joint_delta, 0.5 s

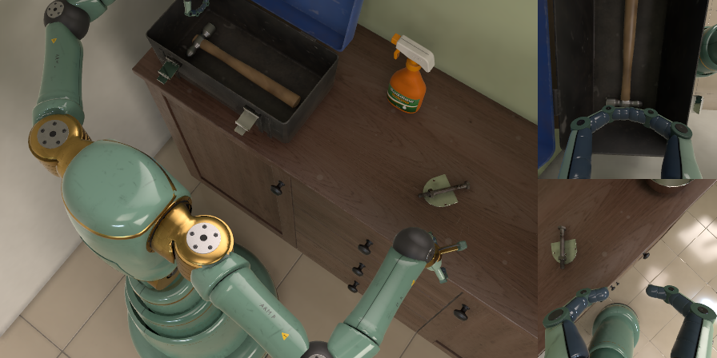R joints 84 106 -78 109 75 -71 138, 309 -499 155, 33 -28 -90, -66 -75 0, 32, tips 0 -22 84, 0 21 85. L joints 94 47 -77 77 -81 93 -149, 479 206 175, 0 -26 -97, -100 -1 0, 0, tips 0 5 84, 0 -1 84. Torso joints 332. Camera -65 -473 1337, 25 26 -93, 60 -80 -6

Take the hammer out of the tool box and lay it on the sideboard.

R500500500500500500500501t500500500i500500500 L387501476497453382466544t500523501i500475501
